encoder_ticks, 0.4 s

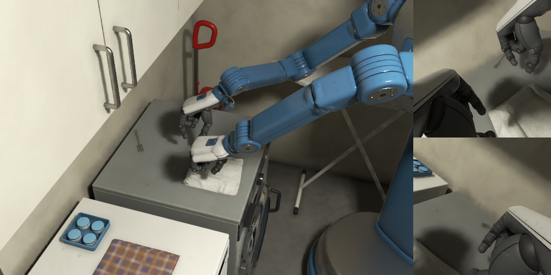R joints 12 39 -11 108 12 -77 54, 740 -464 951, 15 4 -99, 84 -54 10, 19, tips 21 38 177, 21 95 178, 9 62 105, -14 57 94, -30 55 85. L joints 102 -14 -148 70 -10 -3 156, 780 -274 960, -1 -17 -98, -68 73 -12, 20, tips 22 -37 176, 22 -96 178, 9 -62 105, -14 -57 93, -30 -55 85. Torso joints 525. Camera 1300 740 2044, -35 -68 -64, -89 46 0
2187,2496,1921,3272,2187,1175,2661,19,21,38,177,21,95,178,9,62,105,-14,57,94,-30,55,85,3210,1893,370,2850,1930,2019,3828,20,22,-37,176,22,-96,178,9,-62,105,-14,-57,93,-30,-55,85,525

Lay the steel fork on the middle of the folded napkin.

2187,2495,1920,3271,2185,1177,2662,19,21,38,177,21,95,178,8,62,106,-14,57,94,-29,55,84,3221,1914,388,2887,2297,2002,3448,20,22,-37,176,22,-95,178,9,-62,106,-14,-57,93,-30,-56,84,526
